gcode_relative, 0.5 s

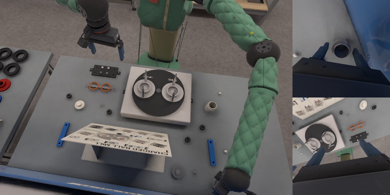R 736 -77 385, 0 0 -100, 0 -100 0, 110. L 1047 530 43, 9 15 -99, 85 -53 0, 76. Base. Camera 1129 196 903, -43 -12 -89, -28 96 0

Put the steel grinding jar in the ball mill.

T1 G91 G1 X-0.4 Y-0.2 Z0.2
T2 G91 G1 X-0.6 Y0.5 Z-3.9 A-0.1 B0.1 C0.1 S36.0
